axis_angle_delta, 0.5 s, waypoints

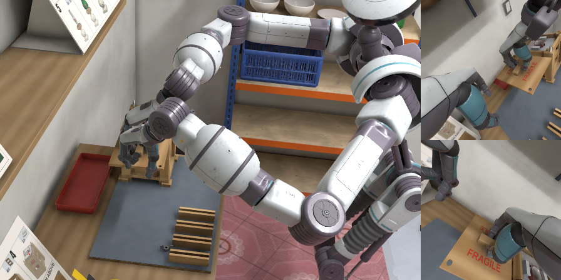R 801 211 253, 0 0 -100, 100 -5 0, 17, tips 22 41 152, 30 78 154, 6 79 154. L 783 394 305, 0 0 -100, -87 50 0, 32, tips 21 -22 153, 22 -94 155, 9 -54 93. Base. Camera 603 1638 1259, -1 -83 -56, -100 -4 7

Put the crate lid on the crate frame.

right position: 0.1 -7.8 6.5; rotation: -0.34 0.34 -0.87 0.8; gripper: 0.2; thumb: 0.1 1.4 -0.4; index: 0.0 -1.0 -0.3; middle: 0.0 -0.5 -0.2
left position: 0.0 0.0 0.0; rotation: 1.00 -0.07 0.05 0.1; gripper: 3.2; thumb: 0.0 0.0 0.0; index: 0.0 0.0 0.0; middle: 0.0 0.0 0.0
